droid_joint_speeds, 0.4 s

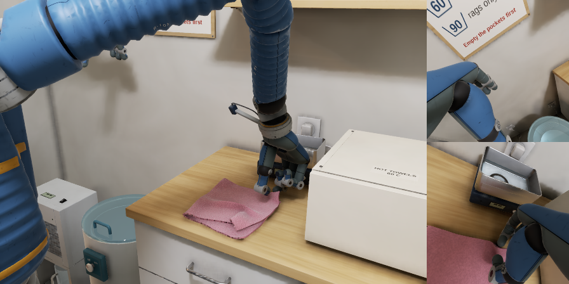R joints 122 44 15 95 91 28 -117, 661 -504 27, -28 9 -96, 91 -28 -29, 11, tips 29 49 176, 32 102 179, 11 70 120, -18 64 106. L joints 141 33 45 108 90 51 -109, 704 190 373, 0 0 -100, -100 0 0, 154, tips 26 17 196, 37 -167 198, 7 -168 200, -22 -169 194. Torso joints 379. Camera -318 -928 600, 79 50 -36, 53 -85 -1

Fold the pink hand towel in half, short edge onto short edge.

[0.26, 0.06, -0.04, 0.14, 0.07, 0.17, -0.06, 0.93, 0.000, 0.000, 0.000, 0.000, 0.000, 0.000, 0.000, 0.000, 0.000, 0.000, 0.000, 0.000, 0.00, 0.00, 0.00, 0.00, 0.00, 0.00, 0.00, 0.00, 0.000, 0.000, 0.000, 0.000, 0.000, 0.000, 0.000, 0.000, 0.000, 0.000, 0.000, 0.000, 0.000]
